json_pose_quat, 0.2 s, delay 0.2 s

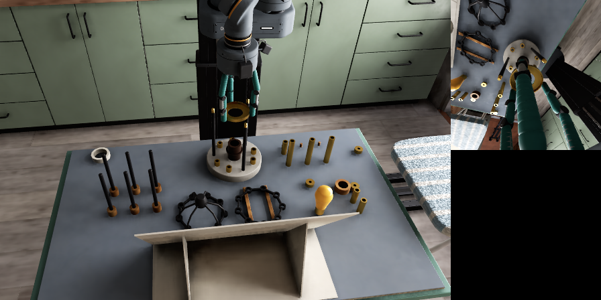R 437 -2 215, -1 0 -100, -26 -97 0, 77. Base. Camera 1279 -61 863, -72 3 -69, 3 100 1
{"arm": {"position": [0.437, -0.002, 0.215], "rotation": [0.000, 0.991, -0.131, -0.004], "gripper": 0.077}, "base": [0.000, 0.000, 0.000]}

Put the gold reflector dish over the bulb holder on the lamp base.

{"arm": {"position": [0.436, -0.002, 0.129], "rotation": [-0.001, 0.991, -0.132, 0.000], "gripper": 0.071}}
